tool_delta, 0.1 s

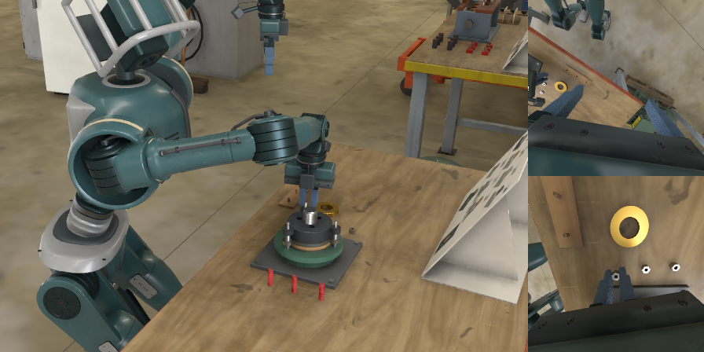R 119 788 1438, 0 100 0, 98 0 -22, 12. L 24 528 1747, 0 100 0, 4 0 100, 110. Base. Camera 822, 1 44 90, 100 -2 0

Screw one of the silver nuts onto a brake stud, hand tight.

R496501483500500477488 L500500500
